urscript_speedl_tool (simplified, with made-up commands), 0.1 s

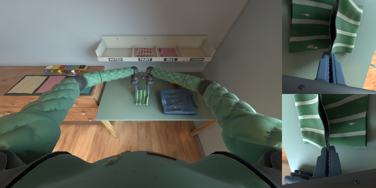R 72 777 643, -10 89 -45, -10 44 89, 3. L -49 776 643, 10 89 -45, -9 -44 -89, 3. Base. Head 0 52. Camera 1621, 0 79 61, 100 0 0

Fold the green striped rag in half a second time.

right: speedl(in_tool([-0.012, 0.071, 0.022, 0.17, 0.02, 0.02]), a=5)
right: rq_move(241)
left: speedl(in_tool([-0.007, -0.071, 0.028, -0.17, 0.02, -0.02]), a=5)
left: rq_move(241)
set_base([0.000, 0.000, 0.00])
set_head([0.00, 0.00])
